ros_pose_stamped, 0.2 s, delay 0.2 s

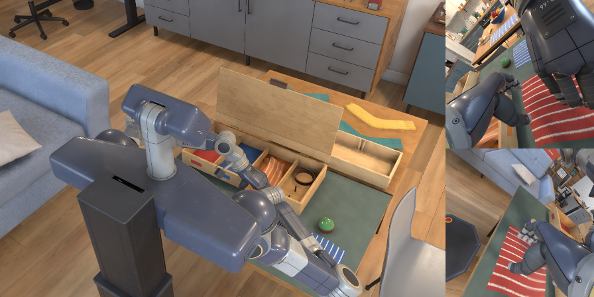R 293 -46 54, 1 2 -100, 11 99 2, 63, tips 15 8 124, 21 86 126, 4 86 125, -13 86 122, -27 89 109. L 425 -47 61, 0 -3 -100, -10 99 -3, 64, tips 15 -7 125, 21 -87 125, 4 -86 125, -12 -87 122, -28 -89 109. Base. Camera -506 -506 1207, 64 40 -66, 53 -85 0
right_pose: {position: {x: 0.2934, y: -0.0459, z: 0.0536}, orientation: {x: 0.057, y: 0.998, z: 0.011, w: 0.003}}
right_gripper: {position: 0.0633}
right_thumb: {thumb_x: 0.0149, thumb_y: 0.0077, thumb_z: 0.1244}
right_index: {index_x: 0.0212, index_y: 0.0860, index_z: 0.1257}
right_middle: {middle_x: 0.0039, middle_y: 0.0860, middle_z: 0.1255}
right_ring: {ring_x: -0.0129, ring_y: 0.0864, ring_z: 0.1216}
right_little: {little_x: -0.0275, little_y: 0.0886, little_z: 0.1094}
left_pose: {position: {x: 0.4253, y: -0.0473, z: 0.0609}, orientation: {x: 0.052, y: -0.999, z: 0.013, w: 0.000}}
left_gripper: {position: 0.0643}
left_thumb: {thumb_x: 0.0148, thumb_y: -0.0072, thumb_z: 0.1245}
left_index: {index_x: 0.0214, index_y: -0.0868, index_z: 0.1255}
left_middle: {middle_x: 0.0039, middle_y: -0.0862, middle_z: 0.1254}
left_ring: {ring_x: -0.0122, ring_y: -0.0867, ring_z: 0.1219}
left_little: {little_x: -0.0281, little_y: -0.0892, little_z: 0.1093}
base: {forward: 0.0000, left: 0.0000, turn_left: 0.000}

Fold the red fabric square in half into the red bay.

right_pose: {position: {x: 0.2924, y: -0.0445, z: 0.0280}, orientation: {x: 0.057, y: 0.998, z: 0.011, w: 0.003}}
right_gripper: {position: 0.0632}
right_thumb: {thumb_x: 0.0150, thumb_y: 0.0084, thumb_z: 0.1243}
right_index: {index_x: 0.0212, index_y: 0.0862, index_z: 0.1257}
right_middle: {middle_x: 0.0039, middle_y: 0.0861, middle_z: 0.1255}
right_ring: {ring_x: -0.0129, ring_y: 0.0866, ring_z: 0.1216}
right_little: {little_x: -0.0275, little_y: 0.0888, little_z: 0.1097}
left_pose: {position: {x: 0.4219, y: -0.0485, z: 0.0258}, orientation: {x: 0.052, y: -0.999, z: 0.013, w: 0.000}}
left_gripper: {position: 0.0647}
left_thumb: {thumb_x: 0.0149, thumb_y: -0.0068, thumb_z: 0.1245}
left_index: {index_x: 0.0214, index_y: -0.0863, index_z: 0.1255}
left_middle: {middle_x: 0.0040, middle_y: -0.0864, middle_z: 0.1253}
left_ring: {ring_x: -0.0122, ring_y: -0.0873, ring_z: 0.1216}
left_little: {little_x: -0.0278, little_y: -0.0887, little_z: 0.1094}
base: {forward: -0.0001, left: 0.0000, turn_left: 0.000}
